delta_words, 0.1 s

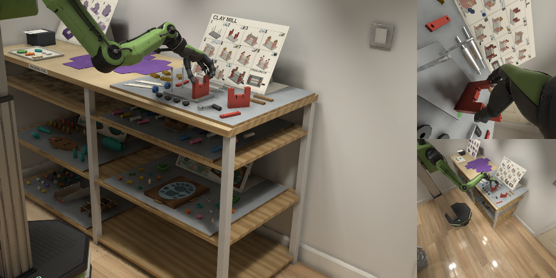R -11 551 1964, 39 85 -36, 67 0 74, 79, tips 15 0 125, 21 97 125, 4 93 125, -12 92 122. Base. Camera 652, 1 38 92, 100 -3 0

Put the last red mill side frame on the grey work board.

R up 1 tipaway 0 close 17t501519501i499485501m500495500r500498500 B500500500
